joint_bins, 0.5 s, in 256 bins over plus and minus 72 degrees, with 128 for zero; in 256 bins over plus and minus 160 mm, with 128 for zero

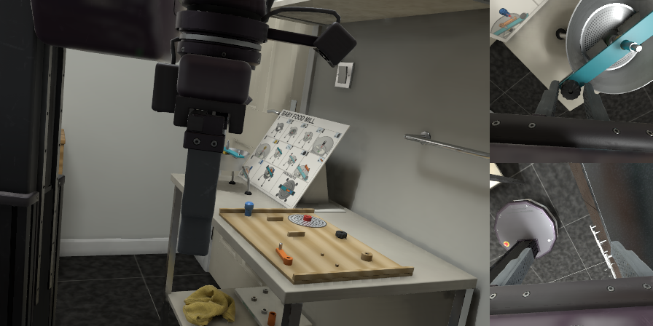R joints 30 129 -57 144 -52 5 117, 212 -402 250, 0 0 -100, 0 -100 0, 110. L joints 37 92 -77 48 -60 27 -148, 209 763 148, 0 -1 -100, -37 -93 1, 34. Torso joints 829. Base. Camera 222 -759 360, 6 98 -18, 99 -3 13

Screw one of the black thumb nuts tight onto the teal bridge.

128 128 128 128 128 128 128 255 128 128 127 129 128 128 166 79 128 128 128 128
